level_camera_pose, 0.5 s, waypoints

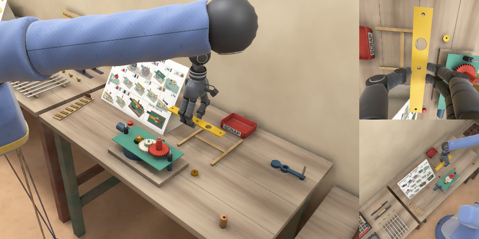R 84 740 1103, 0 100 -1, -65 -1 -76, 30, tips 0 -28 176, 15 25 178, -15 24 178. Base. Camera 889, 2 56 83, 100 -4 0
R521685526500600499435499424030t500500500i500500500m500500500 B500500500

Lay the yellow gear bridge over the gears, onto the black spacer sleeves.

R482680511499600499435499424015t500522492i500483495m500482494
